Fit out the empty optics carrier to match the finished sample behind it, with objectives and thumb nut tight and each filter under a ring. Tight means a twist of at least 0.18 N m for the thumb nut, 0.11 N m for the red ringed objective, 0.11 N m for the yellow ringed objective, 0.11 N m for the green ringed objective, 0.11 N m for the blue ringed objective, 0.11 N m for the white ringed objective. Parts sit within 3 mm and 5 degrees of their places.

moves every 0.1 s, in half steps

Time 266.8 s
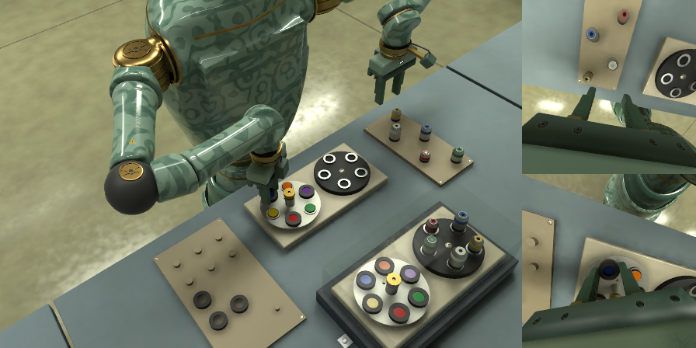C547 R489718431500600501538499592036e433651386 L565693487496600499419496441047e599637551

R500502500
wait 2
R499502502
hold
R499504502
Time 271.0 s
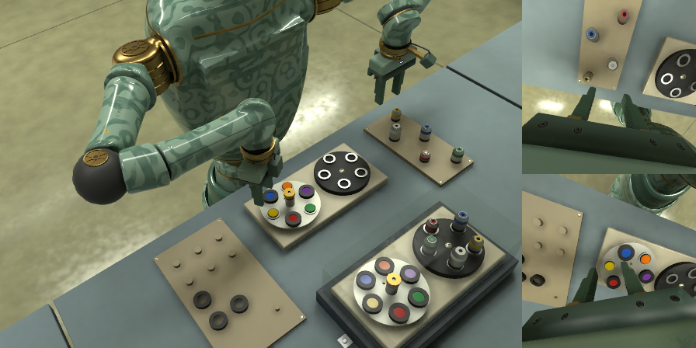C547 R486705419501600502536498593042e423642385 L565693487496600499419496441047e599637551

R478504411499494502500
R480506412497494501500
R478508411498492499500
R476508407498492499500
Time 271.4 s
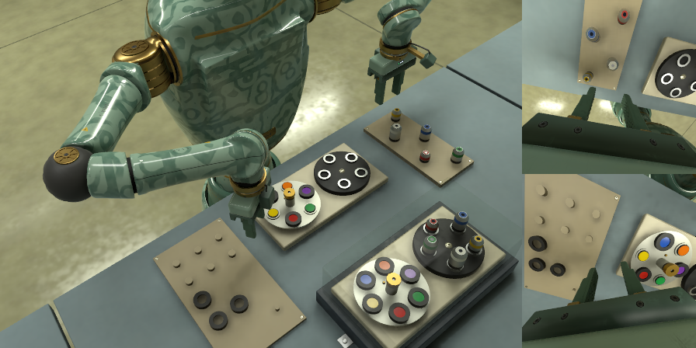C547 R481707399501600501530498595042e410641387 L565693487496600499419496441047e599637551

R476508407497494501500
R477508410499494502500
R477508410500494500505
R477508410498492499500
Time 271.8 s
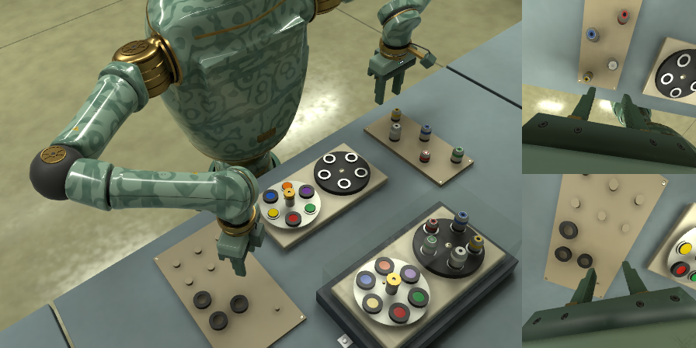C547 R476709379500600502526498597047e404642388 L565693487496600499419496441047e599637551

R479518421498494499497
R485532438497496501500
R490544460
R497546482
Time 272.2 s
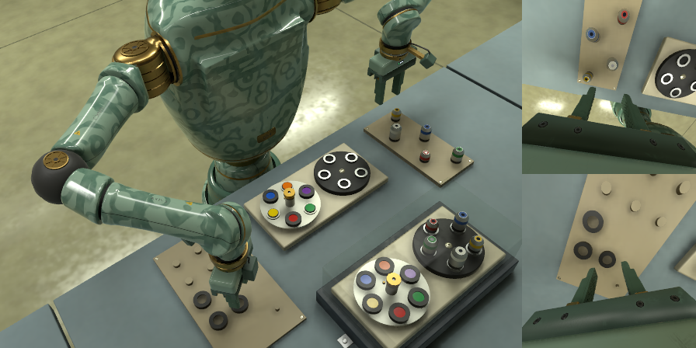C547 R473716367500600501523499597044e404644388 L565693487496600499419496441047e599637551

R502540494498498499500
R501534498
R499526502
R499518502
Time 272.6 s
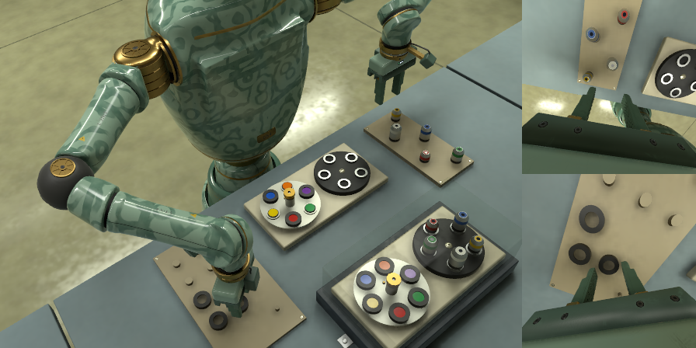C547 R473723367500600501522499598044e405648388 L565693487496600499419496441047e599637551

R499512502
R499508502
R501506503
hold
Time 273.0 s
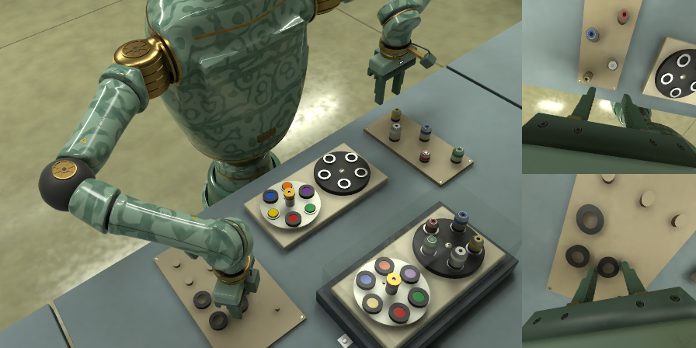C547 R473725367501600501522499598044e405649388 L565693487496600499419496441047e599637551

R500500500
hold
hold
R499500502500500500493
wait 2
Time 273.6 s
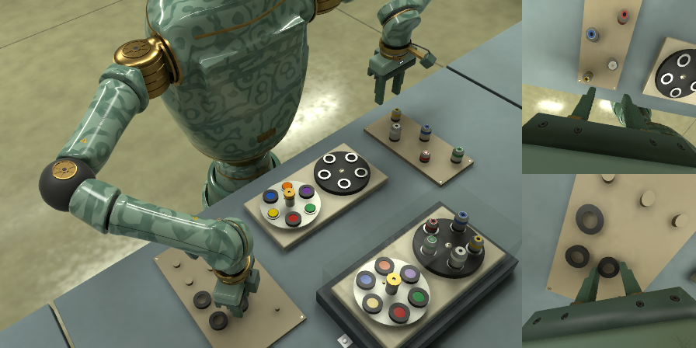C547 R473725367501600501522499598037e405649388 L565693487496600499419496441047e599637551

R500498500500500500493
hold
hold
hold
R499500502500500500493
R499500502500500500504
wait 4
R500488500
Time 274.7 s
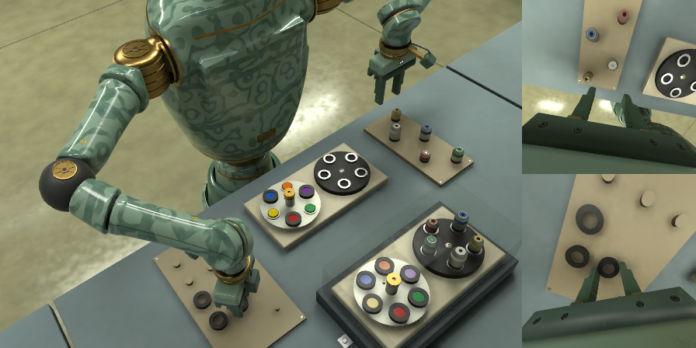C547 R473725367500600501522499598036e405649388 L565693487496600499419496441047e599637551

R502474501
R501456503e497474501
R505444508500502500500
R519440526
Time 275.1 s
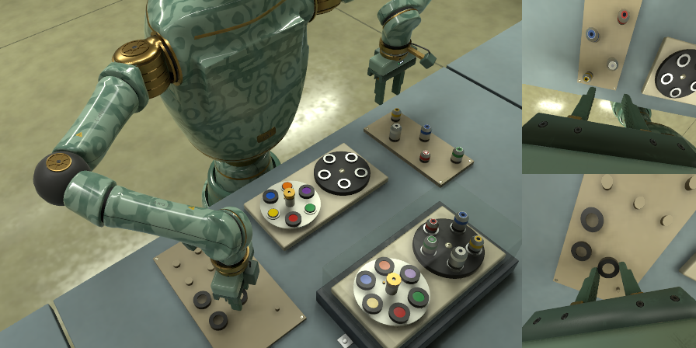C547 R474717368501600500523499597036e404644388 L565693487496600499419496441047e599637551

R537444547502504501500
R548460563502506501500
R553480574500506500500
R555490575500506500500
